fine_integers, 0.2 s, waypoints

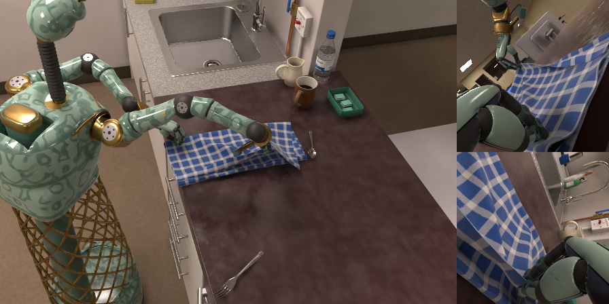R 324 -573 80, 22 -35 -91, 84 55 -1, 0, tips 13 34 105, 18 40 105, 3 39 105. L 254 -287 13, 11 -41 -91, -23 88 -42, 0, tips 11 -42 102, 17 -35 103, 4 -42 105. Camera -709 -927 1173, 63 30 -72, 48 -88 5
32377,-57272,7965,13119,24263,-2903,0,1288,3409,10503,1769,4017,10487,315,3948,10534,25438,-28749,1285,-3928,29835,-6608,0,1059,-4169,10163,1728,-3482,10253,365,-4190,10471

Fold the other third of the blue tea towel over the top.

32351,-57394,7504,13121,24259,-2899,0,1874,7274,8063,1456,1530,8955,492,2622,9706,25441,-28758,1246,-3931,29835,-6608,0,1766,-6884,8269,1418,-1671,9044,422,-3025,9797
